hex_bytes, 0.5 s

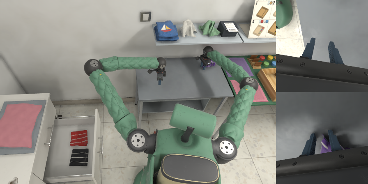R 665 1377 1374, 7 100 4, -35 -2 94, 33. L 219 1267 1088, 9 100 -2, 11 1 99, 36. Base. Camera 2120, 2 79 61, 100 -3 0

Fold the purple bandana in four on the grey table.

8027FF8027F98027F4D59800800800800800800AC8800800800
